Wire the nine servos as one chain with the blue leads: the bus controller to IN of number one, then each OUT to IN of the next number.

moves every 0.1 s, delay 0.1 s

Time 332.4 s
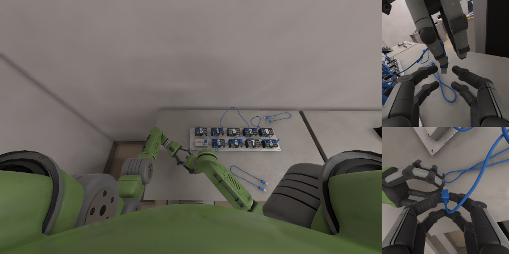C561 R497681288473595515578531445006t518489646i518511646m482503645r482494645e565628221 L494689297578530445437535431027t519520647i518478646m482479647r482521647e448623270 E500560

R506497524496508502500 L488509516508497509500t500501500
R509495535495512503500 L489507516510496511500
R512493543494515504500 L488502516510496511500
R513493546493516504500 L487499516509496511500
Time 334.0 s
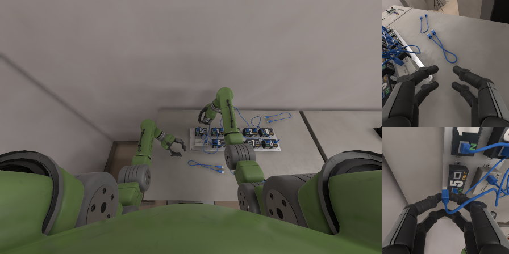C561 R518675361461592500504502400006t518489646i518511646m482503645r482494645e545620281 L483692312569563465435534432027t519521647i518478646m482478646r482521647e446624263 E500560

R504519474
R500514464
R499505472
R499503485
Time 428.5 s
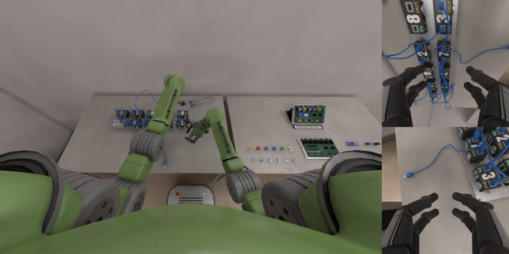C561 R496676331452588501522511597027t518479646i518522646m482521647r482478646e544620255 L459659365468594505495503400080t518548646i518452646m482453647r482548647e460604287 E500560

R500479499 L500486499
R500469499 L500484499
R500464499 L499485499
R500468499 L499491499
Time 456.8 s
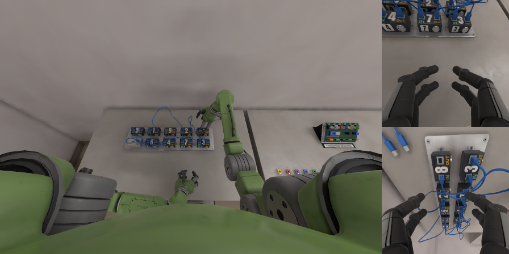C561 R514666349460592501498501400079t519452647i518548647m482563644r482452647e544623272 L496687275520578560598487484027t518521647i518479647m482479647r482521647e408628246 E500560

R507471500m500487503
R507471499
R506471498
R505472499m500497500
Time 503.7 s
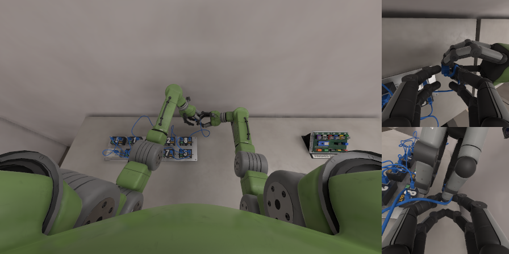C561 R511671357414548519502466594006t519490645i518512646m482504645r482495645e552618272 L505665351544590493588456485018t518519646i518485647m482484647r482514647e458610280 E500560

Li500501500m500506500r500494500
Lm500505500r500495500
Lm500506500r500494500
Lm500506500r500494500
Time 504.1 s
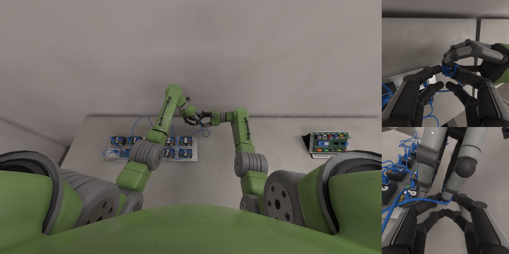C561 R511671357414548519502466594006t519490645i518512646m482504645r482495645e552618272 L505665351544590493588456485018t518519646i518486647m482490647r482508647e458610280 E500560

Lm500506500r500495500
Lm500507499r500494499
Lt501500500i500503499m500504498r500496498
Lt500492498i500515494m500515492r500484492
Lt500481492i500529484m500529481r500470481
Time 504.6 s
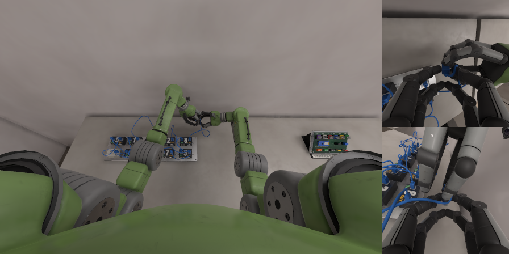C561 R511671357414548519502466594006t519490645i518512646m482504645r482495645e552618272 L505665351544590493588456485017t518519646i518486647m482493648r482506648e458610280 E500560

Lt500473486i500541472m500541468r500458467
Lt500473485i500542470m500543465r500456464
Lm500543466r500457465
hold
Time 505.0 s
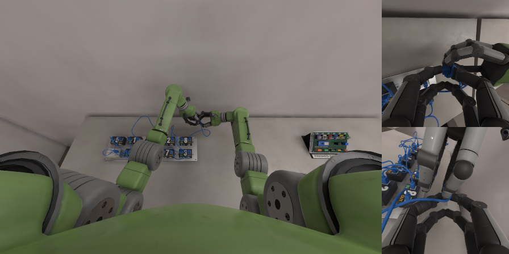C561 R511671357414548519502466594006t519490645i518512646m482504645r482495645e552618272 L505665351544590493589456486009t518513644i518489646m482495646r482504647e458610280 E500560

hold
Rt500526485i500462475m500466475r500534475
Rt500513493i500477488m500483489r500517489
Rt500498499i500498498m500505499r500495499
Rt500492502i500506501m500514502r500487502
Rt500491501i500507501m500513502
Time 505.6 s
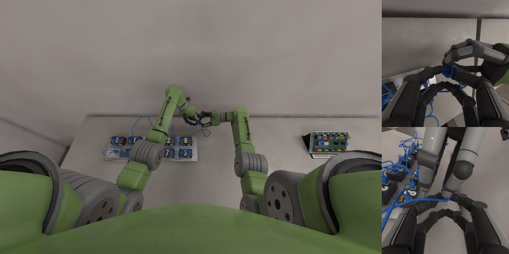C561 R511671357414548519502466594008t519489645i518512646m482505644r482494644e552618272 L505665351543590493589456486008t518513644i518489646m482495646r482504647e458610280 E500560

Rt500492502i500507501
Ri500503501
Rr500498500
R505496498t499495500i500502500m500504500r500496500
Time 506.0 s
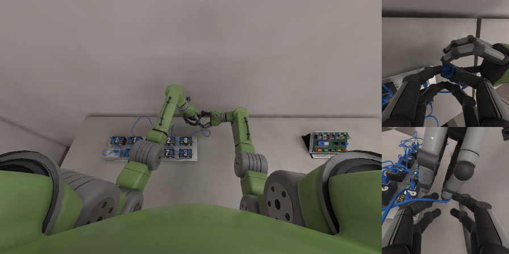C561 R511671357414548519502466594024t519480647i518519647m482518646r482483647e552618272 L506665351544590493588456485008t518513644i518489646m482495646r482504647e458610281 E500560

R515491496t499497500
R519488495500501495500 L497498498501502501500
R515489495499504488500t500501499 L492497497504506501500
R512490495499506481500t501502499 L485495495508512501500
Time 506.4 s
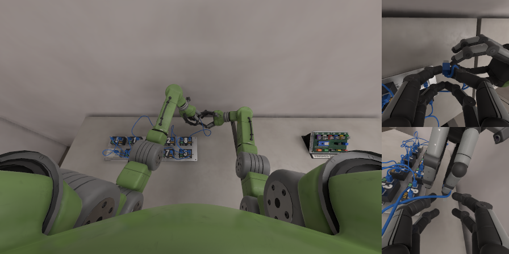C561 R516668356416551520501466594029t518476647i518521647m482521647r482479647e553616270 L505665351543590492589456484008t518513644i518489646m482495646r482504647e458610280 E500560

R512489495499508476500 L476492493512519502500
R513489495500510474500 L470490493514523503500
R515492496500510473500 L469490493514524504500
R516495497501510474500 L470491494514525505500
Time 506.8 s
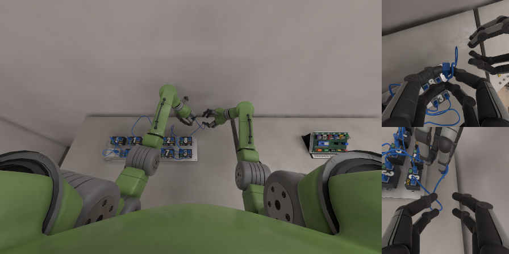C561 R523665354440575528502467594027t519478646i518521647m482522647r482479647e550613260 L496662349539592497582464456008t518513644i518489646m482495646r482504647e455612275 E500560

R516497499502510476500 L470491495514525505500
R512499499501508481500 L470491495513525505500
R506499500501505488500 L470493495513526506500
R503499499 L470496495512526506500
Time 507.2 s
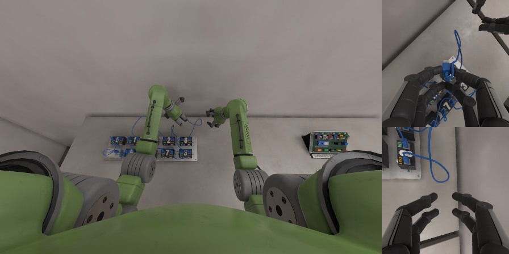C561 R531664354473590535503465593027t519478646i518521647m482522647r482479647e547611255 L483658347533594503560482422008t518513644i518489646m482495646r482504647e452614270 E500560

R501499499500501498500 L470499495511525506500
L471501494511525507500
L471502495512526508500
L471503495511526508500
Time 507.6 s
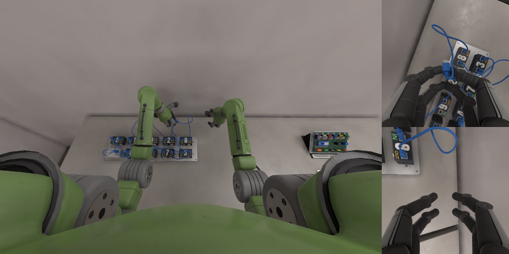C561 R532664354478591536504464593027t519478646i518521647m482522647r482479647e547611255 L469657346527596509527502404008t518513644i518489646m482495646r482504647e449617265 E500560

L472504495510525508500
L473504495510525508500
L473503495510526509500
L473503495509526510500
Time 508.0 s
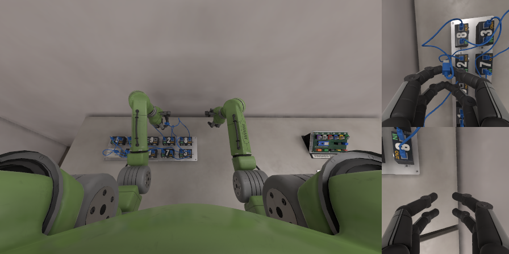C561 R532664354478591536504464593027t519478646i518521647m482522647r482479647e547611255 L457659344521596516488519403008t518513644i518489646m482495646r482504647e447622261 E500560

L474503495508526510500
L474503495508526511500
L474503494508526511500
L475504494508525511500
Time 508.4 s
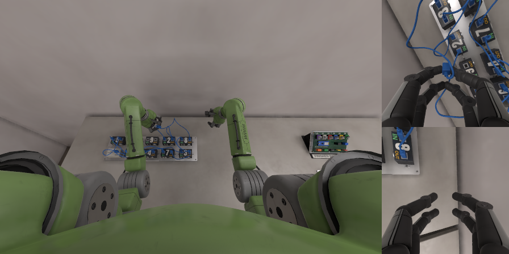C561 R532664354478591536504464593027t519478646i518521647m482522647r482479647e547611255 L445661343514596522449526418008t518513644i518489646m482495646r482504647e446626257 E500560

L477506494507525512500
L478508493506526512500
L479511494506526512500
L482516495506525513500
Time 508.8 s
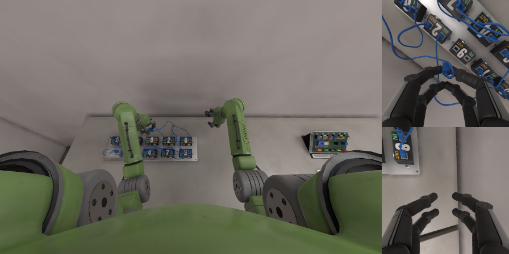C561 R532664354478591536504464593027t519478646i518521647m482522647r482479647e547611255 L434663341508596528418522447008t518513644i518489646m482495646r482504647e446630252 E500560

L486520495506525514500
L490523494505525514500
L492525494505525514500
L495524496504520512500
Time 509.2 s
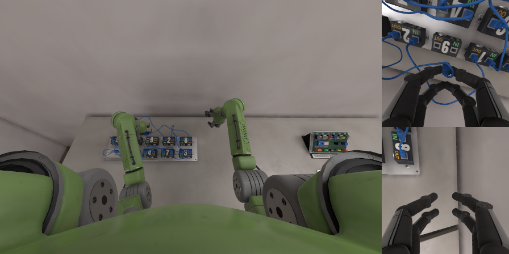C561 R532664354478591536504464593027t519478646i518521647m482522647r482479647e547611255 L427672339502594534402508483008t518513644i518489646m482495646r482504647e447635246 E500560

L498522498502510507500
L500516499
L501509498500501500500
L500503499
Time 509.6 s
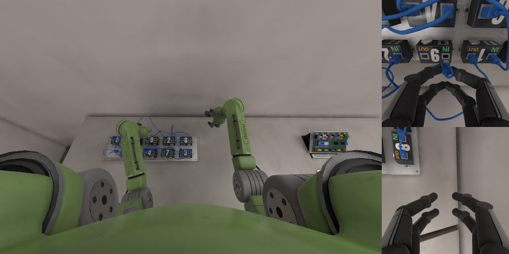C561 R532664354478591536504464593027t519478646i518521647m482522647r482479647e547611255 L426681339498593537400497502008t518513644i518489646m482495646r482504647e448637242 E500560

L500501499
hold
L501500499
hold
L500500499
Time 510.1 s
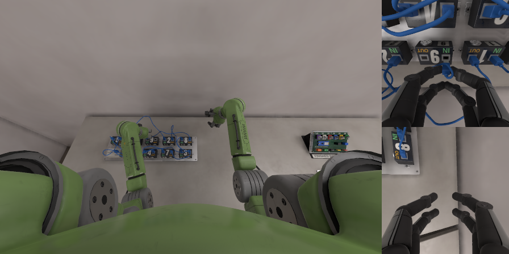C561 R532664354478591536504464593027t519478646i518521647m482522647r482479647e547611255 L426683338499593537400497503008t518513644i518489646m482495646r482504647e448637242 E500560

hold
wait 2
L500503498498499499500
L499506498495498499500
L499505499496499499500
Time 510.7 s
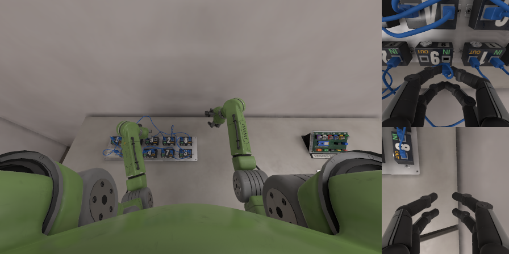C561 R532664354478591536504464593027t519478646i518521647m482522647r482479647e547611255 L426684338499594535400498502008t518513644i518489646m482495646r482504647e448637242 E500560

L500503500
L500504500
L500504501
L501504500
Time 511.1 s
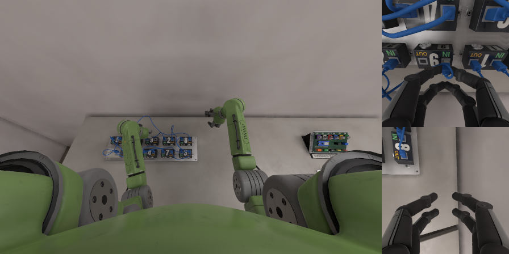C561 R532664354478591536504464593027t519478646i518521647m482522647r482479647e547611255 L426686338499594533400499501008t518513644i518489646m482495646r482504647e447637244 E500560

L501505498
L500508498
L500510499
L500510499
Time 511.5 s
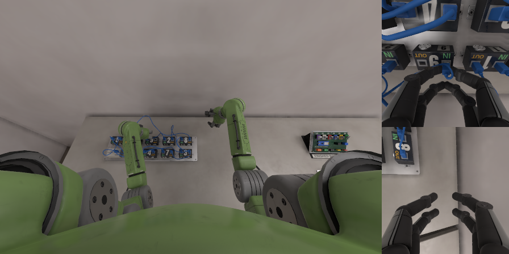C561 R532664354478591536504464593027t519478646i518521647m482522647r482479647e547611255 L426688339499594533400499501008t518513644i518489646m482495646r482504647e447637244 E500560

L500511498
L500512498
L500510499
hold
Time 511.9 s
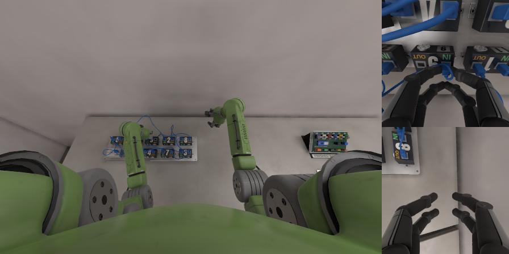C561 R531664355478591536504464593027t519478646i518521647m482522647r482479647e546612256 L425690339499594533400499501008t518513644i518489645m482495646r482504647e447638245 E500560

hold
L500506498
L500502498
L500500498
L500498498
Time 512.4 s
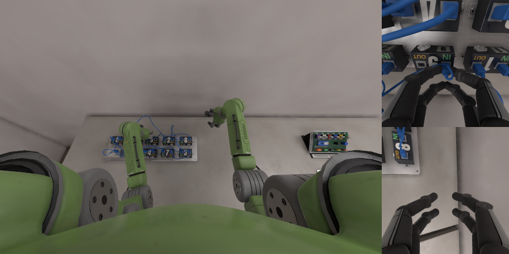C561 R531664355478591536504464593027t519478646i518521647m482522647r482479647e546611255 L425689339499594533400499501008t518513644i518489645m482495646r482504647e447638245 E500560

L500497498
hold
L500498498
hold
